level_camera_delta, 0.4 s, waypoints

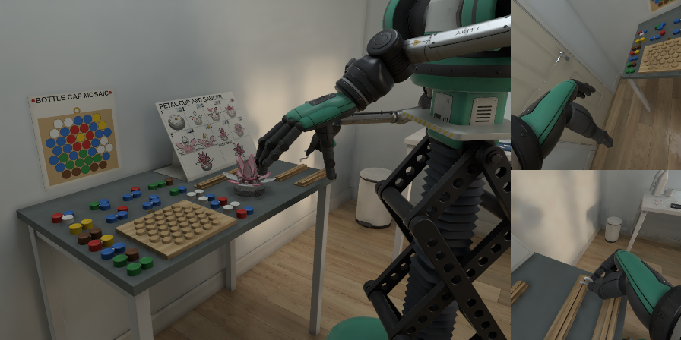R 207 395 1369, -48 82 32, 56 1 83, 0, tips 15 38 124, 16 54 126, 7 44 69, -10 41 61, -21 40 56. L 70 200 591, -14 99 -1, 99 14 8, 96, tips 15 12 123, 21 -106 124, 4 -106 125, -13 -107 122, -28 -104 102. Base. Camera 476, 0 32 95, 100 -1 0

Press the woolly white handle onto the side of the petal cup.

R477478485501483503500t501506498i501494498m500500499r500500498l500500499
